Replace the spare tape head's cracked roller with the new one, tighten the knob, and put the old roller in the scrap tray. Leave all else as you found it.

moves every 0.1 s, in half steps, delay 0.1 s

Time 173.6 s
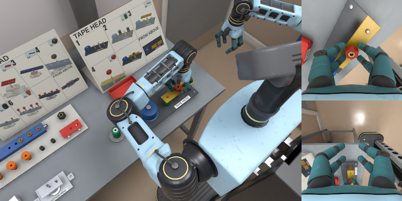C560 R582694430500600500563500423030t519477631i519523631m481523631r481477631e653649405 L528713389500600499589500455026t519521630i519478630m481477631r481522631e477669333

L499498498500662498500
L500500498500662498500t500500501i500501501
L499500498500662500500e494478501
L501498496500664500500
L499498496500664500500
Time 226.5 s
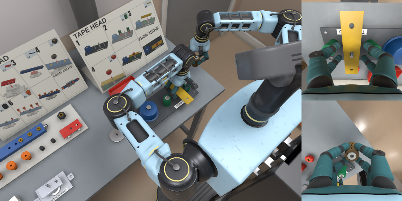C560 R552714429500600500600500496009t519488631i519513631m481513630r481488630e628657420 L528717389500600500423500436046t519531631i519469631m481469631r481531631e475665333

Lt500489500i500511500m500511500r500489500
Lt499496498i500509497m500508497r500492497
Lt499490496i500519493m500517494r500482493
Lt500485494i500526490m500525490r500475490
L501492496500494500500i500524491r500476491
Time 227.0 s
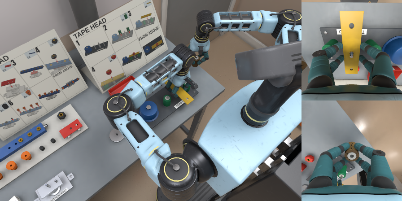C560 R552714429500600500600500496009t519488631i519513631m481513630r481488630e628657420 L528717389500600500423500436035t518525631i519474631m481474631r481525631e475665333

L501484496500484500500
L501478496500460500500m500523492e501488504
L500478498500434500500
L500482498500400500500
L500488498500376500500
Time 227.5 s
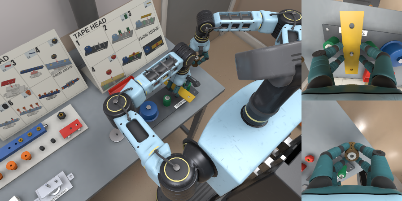C560 R552714429500600500600500496009t519488631i519513631m481513630r481488630e628657420 L528715389500600500439500421034t519525631i519475631m481475631r481525631e475664334

L499494498500358500500
L499498496500354500500
L499498496500360500500e504514499
L499500496500372500500
L501498496500398500500
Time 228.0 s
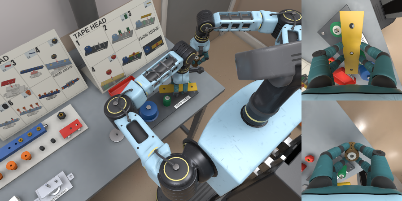C560 R552714429500600500600500496009t519488631i519513631m481513630r481488630e628657420 L528714389500600500525500403034t519525631i519475631m481475631r481525631e476667333

L500498498500424500500
L500498498500454500500
hold
hold
hold
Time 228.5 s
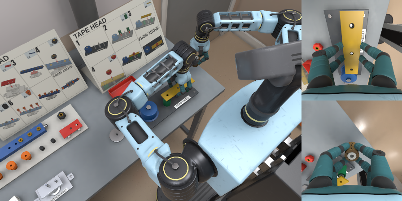C560 R552714429500600500600500496009t519488631i519513631m481513630r481488630e628657420 L528714389500600500563500422034t519525631i519475631m481475631r481525631e477668333

hold
hold
L499502496
L499504496
L499510496
L501514496
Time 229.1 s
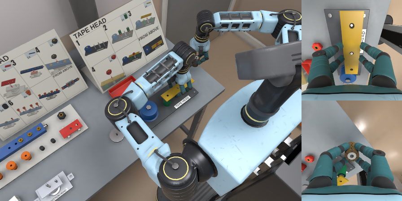C560 R552714429500600500600500496009t519488631i519513631m481513630r481488630e628657420 L528715389500600500563500423034t519525631i519475631m481475631r481525631e476669333

L500516498
L500516498
hold
hold
L499502496
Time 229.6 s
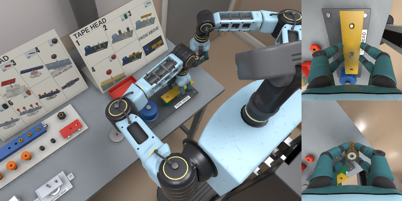C560 R552714429500600500600500496009t519488631i519513631m481513630r481488630e628657420 L528717389500600500563500423034t519525631i519475631m481475631r481525631e477670333

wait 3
Lt500493498i500513497m500512497r500488497
Lt500501500i500501500m500499500r500499500
Lt500502500i500498500m500498500r500502500
L500500498t500504500i500496500m500496500r500504500
Li500496500m500496500r500504500
Lt500503500m500497500
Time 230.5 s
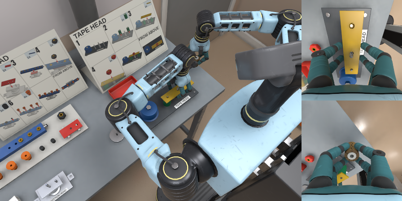C560 R552714429500600500600500496009t519488631i519513631m481513630r481488630e628657420 L528718389500600500563500423041t519529631i519471631m481471631r481529631e477670333

Lr500503500
hold
L499486496r500501500
L499466496
L493442503500492500500
L483424512500480500500
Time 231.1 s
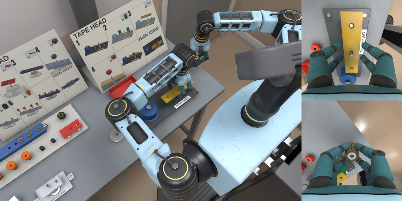C560 R552714429500600500600500496009t519488631i519513631m481513630r481488630e628657420 L528714389500600500564500423045t519530631i519469631m481469631r481531631e476669333

L460428532500454502500t500501501e499458512
L431450558500420502500
L405474578500390500500
L390490593500372500500
L393512588502376500500
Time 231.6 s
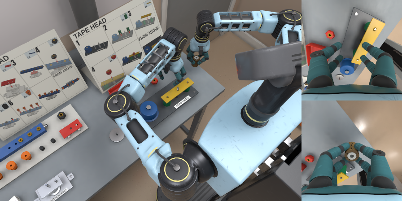C560 R552714429500600500600500496009t519488631i519513631m481513630r481488630e628657420 L515705400501600499594499465046t519531632i519469631m481469631r481531631e477663335

L409538573501396502500
L435568550501426502500
L461592528501456502500
L481600510
L494590501e511534496
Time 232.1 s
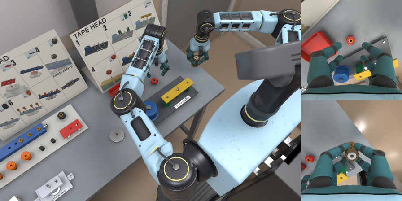C560 R552714429500600500600500496009t519488631i519513631m481513630r481488630e628657420 L503717411501600499599499514046t519531632i519469631m481469631r481531631e482666337

L499568498e507524496
L501542496
hold
hold
hold
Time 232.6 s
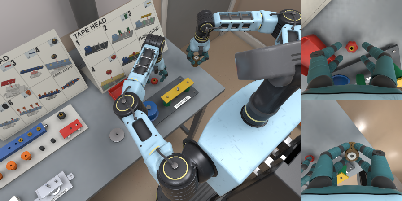C560 R552714429500600500600500496009t519488631i519513631m481513630r481488630e628657420 L503726411500600500599500515046t519531632i519469631m481469631r481531631e483669337

hold
hold
L499512498500506500500t500494500i500505500m500505500r500495500
L499524498502512500500
L499536496t500494500i500505500r500494500
L499538496t500496500i500505500m500505500r500495500
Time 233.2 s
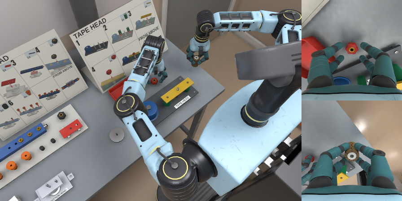C560 R552714429500600500600500496009t519488631i519513631m481513630r481488630e628657420 L503729411500600500599500510036t519526632i519473631m481473631r481527631e483670337

L499528496t500495499i500507499m500506499r500493499
Lt500498500i500503500m500503500r500498500
Li500501500r500499500
hold
hold
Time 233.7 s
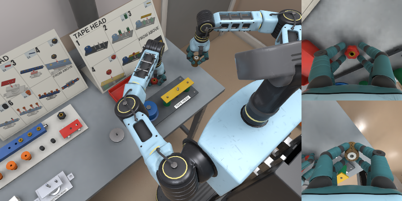C560 R552714429500600500600500496009t519488631i519513631m481513630r481488630e628657420 L503732411500600500600500509029t519523632i519477631m481477631r481523631e484672336

Lt500494500i500506500m500505500r500494500
Li500511500m500511500r500489500
Lt500494500i500505500r500494500
Lt500494500i500505500m500505500r500494500
Lt500498499i500502499r500498499
Lt500494498i500509497m500506498r500492497
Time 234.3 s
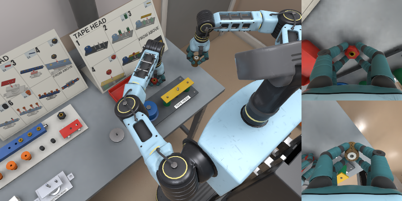C560 R552714429500600500600500496009t519488631i519513631m481513630r481488630e628657420 L503732411500600500600500509013t519514631i519485631m481486631r481514631e484672336

L500494498t500499500i500501500m500501500r500499500
L500478498t500495499i500506498m500506498r500493498
L500456498499500498500t500492497i500512495m500512495r500487495
L499430496t500489495i500517492m500516493r500483492
L501412496t499492496i500513494m500512494r500488494
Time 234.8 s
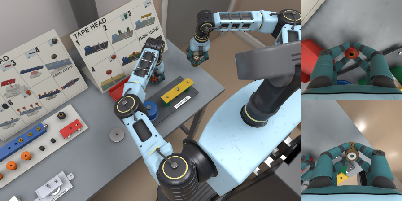C560 R552714429500600500600500496009t519488631i519513631m481513630r481488630e628657420 L503727411501600500600499509003t519510630i519490629m481491629r481509630e483670337

L504394493t499494498i500509496m500508496r500491496
L511388486500498500500t499496499i500507498m500507497r500492497e485450505
L534390467500486500500t499497500i500506498r500492497
L558404446500470500500i500506498m500506498r500493497
L584432423498454500500t499498500i500504499m500504499r500494498
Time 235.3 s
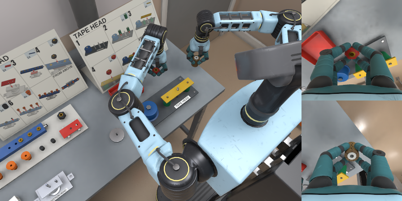C560 R552714429500600500600500496009t519488631i519513631m481513630r481488630e628657420 L507707408501600501599499515002t519509630i519491630m481491629r481510630e479663336

L599462410498446500500t500499499i500502499m500502499r500496498
L605486403498442500500t499500500i500501500m500501500r500498500
L602502409498444500500t500501500i500501500m500500501r500499500
L576522430498458500500i500499500
L548534454t500501500m500499500r500500499
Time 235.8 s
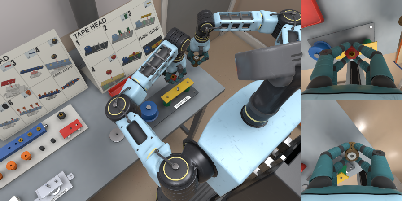C560 R552714429500600500600500496009t519488631i519513631m481513630r481488630e628657420 L525704392500600501588499548004t519510630i519489630m481490631r481510630e478668334

L524532475
Lt500501500r500501500
Lr500499500
Lt499499500i500504499m500503499r500496499
Lt499497499i500506498m500505498r500494498
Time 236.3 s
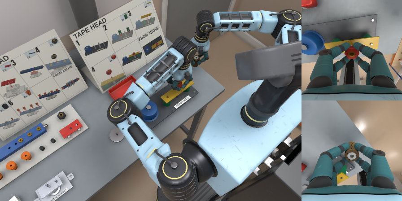C560 R551714429500600500600500496009t519488631i519513631m481513630r481488630e628657420 L528708389501600500585499552006t519511630i519489630m481489630r481511630e478671333

hold
L499502498i500504499m500504499r500496499
L499510498t500498499i500503499m500502499e498496500
L499520498r500497499
L499526496t500499500i500502499m500501500r500498499
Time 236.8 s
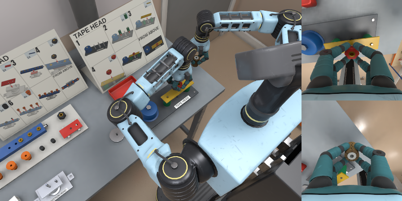C560 R552714429500600500600500496009t519488631i519513631m481513630r481488630e628657420 L528709389500600500585500552005t519510630i519489630m481490630r481510630e478671333

L499528496500500500500
L501520496
hold
Lt499500500i500501500m501500500r500499500
L499502498
Li501500500m500499500
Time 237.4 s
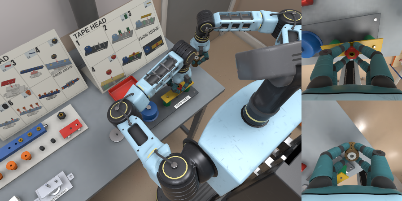C560 R552714428500600500600500496009t519488631i519513631m481513630r481488630e628657420 L528713389500600500585500552006t519511631i519489630m481489630r481511631e478672333

hold
L499502498500506500500t499501500r501500500
L499502498500546500500
L499502498500592500500t499500500
L500502498500630500500t500499500i500502499m500502499r500497499
L500502498500650500500t500497499i500504498m500504498r500495498
L500502498500656500500e493474504
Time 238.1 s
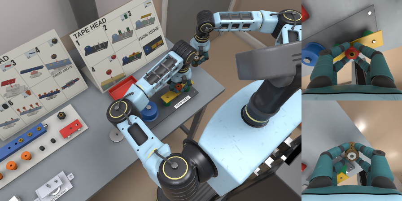C560 R552714428500600500600500496009t519488631i519513631m481513630r481488630e628657420 L528713389500600500600500509006t519511630i519489630m481490630r481511630e477670333

L499502498500658500500i500504499m500504499
L499502498500660500500
L499500498500660500500t499498499i500505498m500505498r500495498
L499502498500660500500
L501502496500660500500i500505498m500504498e495476503
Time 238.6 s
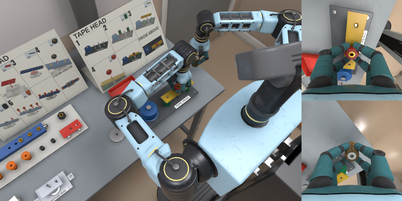C560 R552714428500600500600500496009t519488631i519513631m481513630r481488630e628657420 L528713389499600500557500418005t519510630i519489630m481490630r481510630e476666334

L501502496500660500500
L499500496500660500500t500497499i500506498m500506498r500493498
L499500496498660500500t500496499i500508498m500507498
L499500496500660500500i500508497m500508497r500492497
L501502496500660500500m500507497r500493497
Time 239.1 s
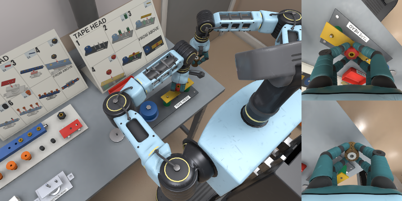C560 R552714429500600500600500496009t519488631i519513631m481513630r481488630e628657420 L528713389499600500457500410004t519509630i519489630m481490630r481510630e475662334

L501502496500660500500t499498499i500506498m500505498r500494498
L499502496500660500500t499499500i500504499m500503499r500496499e498484501
L499502496500660500500i500503499m500502499r500497499
L499502496500660500500t499500500i500502499r500498499
L501502496500660500500m500501499
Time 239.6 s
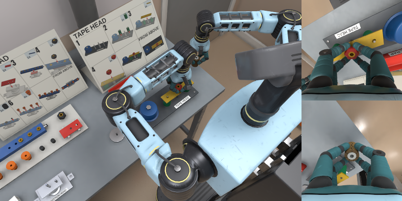C560 R552714429500600500600500496009t519488631i519513631m481513630r481488630e628657420 L528713389500600501400500494005t519510630i519489630m481490630r481510630e475660334

L501502496500660500500i500501500m500501500r500499500
L499502496500660500500i500502500
L499502498500660500500t500498500i500504499m500503499r500496499e500484502
L499502498500660500500m500504498
L499502498500658500500m500503499
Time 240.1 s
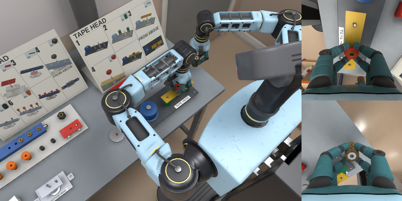C560 R552714428500600500600500496009t519488631i519513631m481513630r481488630e628657420 L528713389500600500446500584005t519510630i519489630m481490630r481510630e474658334

L499502498500658500500t499500500i500503499m500502500r500497499
L499502496500658500500i500501499m500501500r500499499
L499502496500652498500t499501500i500501500m500501500r500499500
L499502496500614498500m500499500r500499500
Li500500501r500499500
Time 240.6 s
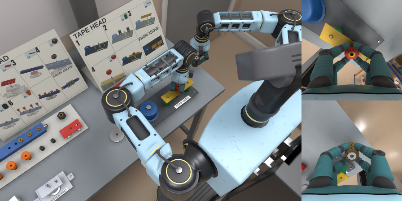C560 R552714429500600500600500496009t519488631i519513631m481513630r481488630e628657420 L528713389500600500544500590006t519510630i519488630m481490630r481511630e474657334

L499502498502530500500i500501500
Lm500501500
hold
hold
L500502498500498500500
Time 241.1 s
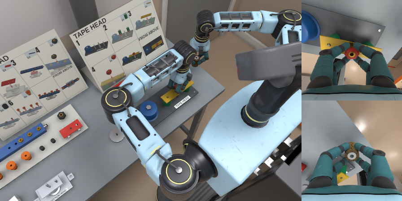C560 R552714428500600500600500496009t519488631i519513631m481513630r481488630e628657420 L528713389500600500561500579006t519511630i519488631m481490630r481511631e474657334

L500502498500494500500t500503500i500498500m500498500r500502500
L499502498500488500500t500507500i500494500m500493500r500506500
L499502498500476500500t500510501i500491501m500490501r500510501e500496500
L499500498500442500500t500509501i500491501m500490501r500510501
L501498496500404500500i500494500
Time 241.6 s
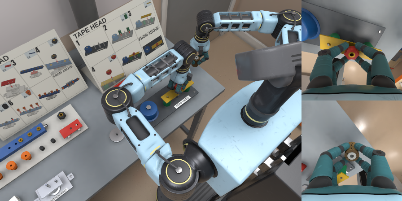C560 R552714429500600500600500496009t519488631i519513631m481513630r481488630e628657420 L528713389500600500555500584019t519518631i519483631m481483631r481517631e474656334

L501498496500372500500t500502500i500497500m500497500r500503500
L501498496500354500500
L499498498500348500500e503506503
L500498498500346500500
L500498498500344500500
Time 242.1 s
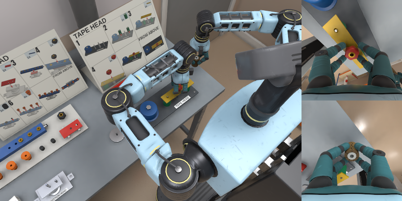C560 R552714429500600500600500496009t519488631i519513631m481513630r481488630e628657420 L528713389500600500472500596026t519521631i519479631m481479631r481521631e474658334

L501498496500344500500
L501500496500344500500e502506500
L499500496500344500500
L499500498500344500500
L499498498500344500500
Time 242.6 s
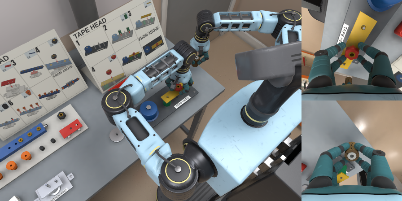C560 R552714429500600500600500496009t519488631i519513631m481513630r481488630e628657420 L528713389500600500403500525026t519521631i519479631m481479631r481521631e475659334

L500498498500344500500
L501498496500344500500
L501498496500344500500e504510501
L499498498500344500500
L499498498500344500500
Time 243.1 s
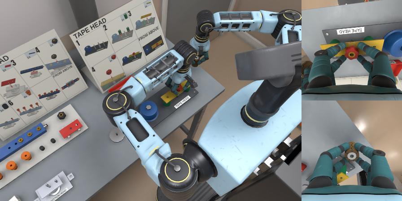C560 R552714429500600500600500496009t519488631i519513631m481513630r481488630e628657420 L528713389499600500430500429026t519521631i519479631m481479631r481521631e475662334

L499500498500344500500
L501500496500344500500
L501500496500344500500e502512499
L501498496500344500500
L499498498500346500500
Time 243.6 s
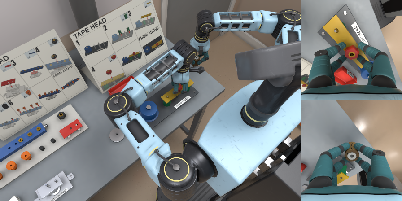C560 R552714429500600500600500496009t519488631i519513631m481513630r481488630e628657420 L528713389500600499526499404026t519521631i519479631m481479631r481521631e476665334

L499498498500346500500
L499498498502344500500
L501498496500344502500
L501498496500344502500e507520497
L501498496500344502500
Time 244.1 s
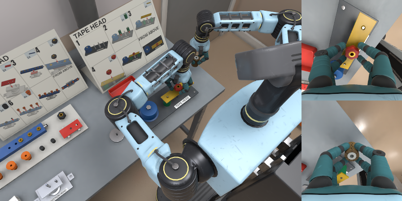C560 R552714429500600500600500496009t519488631i519513631m481513630r481488630e628657420 L528713389500600499596499474026t519521631i519479631m481479631r481521631e477669333

L501500496500352502500
L500500498500390500500
hold
L499500498502472500500
hold
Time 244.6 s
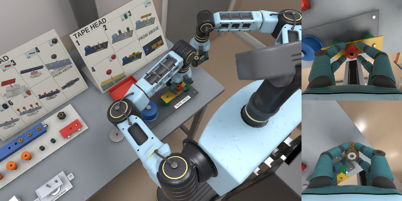C560 R552714429500600500600500496009t519488631i519513631m481513630r481488630e628657420 L528713389501600499587500549026t519521631i519479631m481479631r481521631e478672333

hold
L501498496500500500500
Lt500495500i500505500m500505500r500495500
hold
Li500505500r500495500
